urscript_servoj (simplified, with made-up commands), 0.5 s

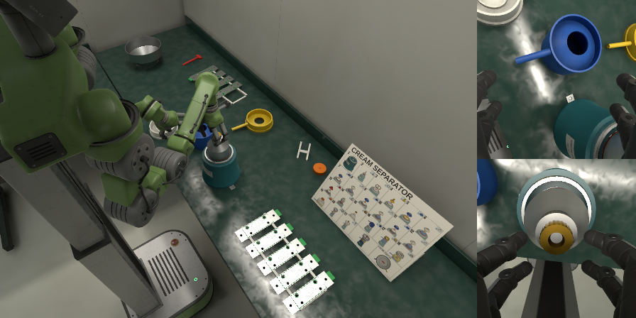R joints -34 -14 80 48 118 151 -127, 430 38 1038, 0 0 -100, 15 -99 0, 57, tips 19 -37 147, 18 36 147, -18 36 147, -18 -36 146. L joints -21 -66 60 112 122 104 -34, 350 211 994, 44 29 -85, 87 -38 33, 123, tips 18 70 147, 18 -69 147, -18 -69 146, -18 69 146. Torso joints 812. Base. Camera 58 -735 1919, 34 54 -77, 83 -55 -2
right: servoj([-0.5925, -0.2460, 1.3967, 0.8354, 2.0537, 2.6305, -2.2167])
right: rq_move(140)
right: set_thumb([0.019, -0.037, 0.147])
right: set_index([0.018, 0.036, 0.147])
right: set_middle([-0.018, 0.036, 0.147])
right: set_ring([-0.018, -0.036, 0.146])
left: servoj([-0.3578, -1.1546, 1.0536, 1.9488, 2.1359, 1.8102, -0.5898])
left: rq_move(6)
left: set_thumb([0.018, 0.070, 0.147])
left: set_index([0.018, -0.069, 0.147])
left: set_middle([-0.018, -0.069, 0.146])
left: set_ring([-0.018, 0.069, 0.146])
set_torso([0.812])
set_base([0.000, 0.000, 0.0000])

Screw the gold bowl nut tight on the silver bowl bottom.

right: servoj([-0.5926, -0.2462, 1.3959, 0.8365, 2.0535, 2.6302, -2.2164])
right: rq_move(141)
right: set_thumb([0.019, -0.036, 0.146])
right: set_index([0.018, 0.037, 0.147])
right: set_middle([-0.018, 0.035, 0.146])
left: servoj([-0.7985, -1.1817, 0.7485, 2.1093, 1.8705, 1.6716, -0.2850])
left: rq_move(8)
left: set_thumb([0.018, 0.069, 0.147])
